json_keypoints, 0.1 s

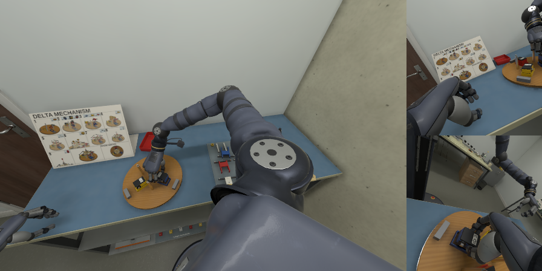R 443 -209 69, -1 3 -100, -23 97 3, 27, tips 14 26 124, 24 68 125, 6 68 125, -10 43 56, -22 42 51. L 612 143 101, -1 -47 -88, -68 65 -34, 20, tips 15 -30 124, 21 -64 126, 4 -64 125, -12 -65 122, -27 -67 110. Base. Head -55 46. Camera 96 -67 663, 40 -57 -72, -82 -57 0
{"right": {"points": [444.1, -212.7, 188.8, 448.1, -231.9, 68.1, 437.2, -186.4, 69.6], "thumb": [14.4, 26.0, 124.1], "index": [23.6, 67.5, 125.3], "middle": [6.1, 68.1, 125.1], "ring": [-10.2, 43.4, 55.5], "little": [-22.1, 42.3, 50.6]}, "left": {"points": [613.1, 199.4, 207.1, 598.9, 156.2, 94.3, 625.9, 130.3, 107.8], "thumb": [15.1, -29.6, 124.4], "index": [21.0, -64.4, 125.6], "middle": [4.1, -64.4, 125.0], "ring": [-12.5, -64.7, 121.7], "little": [-27.5, -66.8, 109.6]}, "base": [0.0, 0.0, 0.000], "head": [-0.968, 0.798]}

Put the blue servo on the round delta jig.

{"right": {"points": [444.8, -213.5, 175.6, 445.5, -225.3, 55.1, 438.1, -194.1, 56.3], "thumb": [16.6, 45.9, 117.8], "index": [22.6, 57.2, 122.8], "middle": [5.5, 57.2, 121.0], "ring": [-10.3, 43.6, 55.4], "little": [-21.7, 42.2, 50.5]}, "left": {"points": [613.2, 199.5, 207.0, 599.2, 156.2, 94.2, 625.9, 130.5, 107.6], "thumb": [15.1, -29.7, 124.4], "index": [20.9, -64.1, 125.6], "middle": [4.1, -64.0, 125.2], "ring": [-12.5, -65.3, 121.7], "little": [-27.4, -67.5, 109.5]}}
